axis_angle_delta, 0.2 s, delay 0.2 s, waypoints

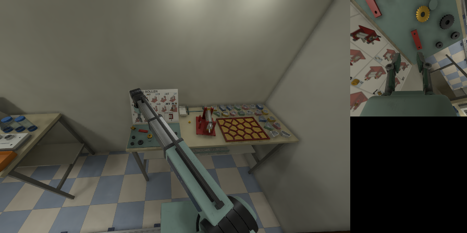R 719 379 129, 1 0 -100, -82 57 -1, 40. Base. Camera 37 165 791, 72 -5 -69, -6 -100 0

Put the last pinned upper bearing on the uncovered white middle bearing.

position: 0.8 8.7 -4.4; rotation: -0.04 0.05 1.00 2.3; gripper: 4.1
